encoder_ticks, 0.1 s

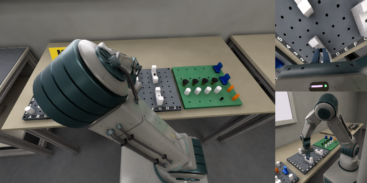R joints -86 34 -69 129 46 48 14, 385 184 60, 0 1 -100, -46 -89 -1, 10. Torso joints 494. Base. Head -1 54. Camera -3 149 645, 58 -1 -81, -1 -100 0
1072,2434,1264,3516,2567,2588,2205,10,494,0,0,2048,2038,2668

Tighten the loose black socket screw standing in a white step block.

1037,2494,1200,3519,2634,2635,2456,0,494,0,0,2048,2037,2667
